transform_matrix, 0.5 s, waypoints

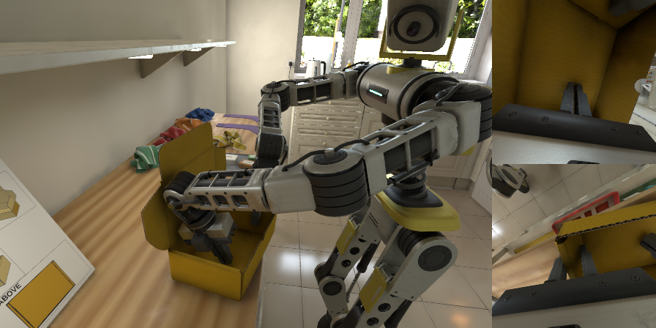R 400 77 41, 10 -3 -99, 37 93 1, 24. L 478 206 18, -39 -14 -91, -89 33 32, 4. Base. Camera 448 740 487, -2 -92 -40, -100 1 2
right matrix: -0.925 0.367 0.102 0.400 0.366 0.930 -0.032 0.077 -0.106 0.008 -0.994 0.041; gripper: 0.024
left matrix: -0.255 -0.887 -0.386 0.478 -0.933 0.331 -0.144 0.206 0.255 0.323 -0.911 0.018; gripper: 0.004
base: 0.000 0.000 0.000

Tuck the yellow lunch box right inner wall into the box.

right matrix: -0.925 0.367 0.095 0.400 0.365 0.930 -0.042 0.071 -0.104 -0.004 -0.995 0.040; gripper: 0.014
left matrix: -0.254 -0.884 -0.393 0.476 -0.933 0.331 -0.141 0.206 0.255 0.331 -0.908 0.011; gripper: 0.007
